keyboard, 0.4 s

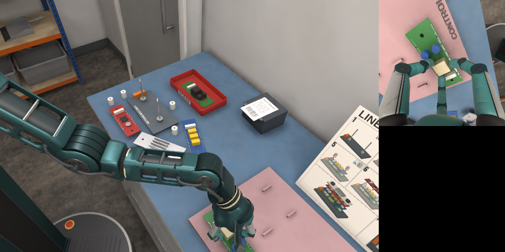R 95 741 299, 0 100 0, -90 0 44, 39, tips 0 -28 153, 24 14 152, -24 14 152. Base. Camera 790, -1 74 67, 100 1 0

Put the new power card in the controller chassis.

> f1 x12 thumb 0 9 0 index -8 -4 0 middle 7 -4 0
